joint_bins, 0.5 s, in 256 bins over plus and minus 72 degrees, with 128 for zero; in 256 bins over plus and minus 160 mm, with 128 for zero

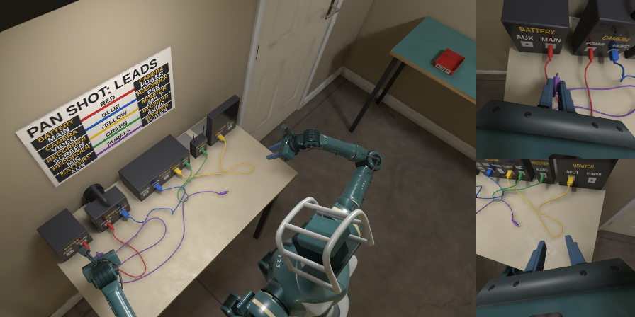R joints 111 82 -82 122 -83 76 17, 434 -301 160, 55 27 -79, 44 -90 0, 38. L joints 105 68 -99 79 -85 58 0, 601 448 80, 60 -12 -79, -19 -98 0, 11. Torso joints 255. Base. Camera 89 465 1316, 30 -46 -83, -74 -67 10

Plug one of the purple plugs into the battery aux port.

128 128 128 128 128 128 128 88 117 111 130 88 132 121 121 0 128 128 128 128
